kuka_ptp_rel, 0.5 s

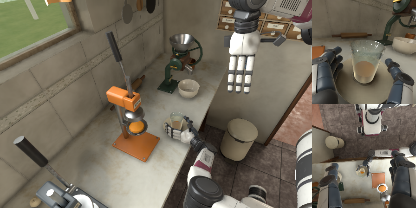R joints 169 19 57 71 -25 -115 -44, 467 -142 460, -22 1 -98, 0 100 1, 126, tips 0 -75 145, 23 74 147, 0 74 147, -23 74 147. L joints 102 -3 57 84 -16 61 36, 704 -180 54, 86 -50 -8, -50 -87 0, 107, tips 0 63 145, 23 -62 147, 0 -61 147, -23 -62 146. Torso joints 128. Camera 472 409 804, 37 -62 -69, -88 -48 -5

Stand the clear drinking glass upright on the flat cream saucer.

L: PTP_REL {A1 2.63, A2 4.28, A3 -0.20, A4 13.06, A5 0.72, A6 7.81, A7 -2.09}
L: GRIP(107.4)
